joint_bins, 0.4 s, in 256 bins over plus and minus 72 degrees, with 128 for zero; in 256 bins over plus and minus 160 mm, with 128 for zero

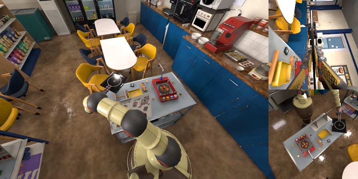R joints -40 56 29 66 -92 91 -118, 714 215 227, 66 -75 3, -2 2 100, 6. Torso joints 380. Base. Head -19 53. Camera 52 174 1013, 57 -20 -80, -33 -95 1

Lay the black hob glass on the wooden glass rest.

127 151 125 112 129 128 131 0 128 128 128 128 128 128
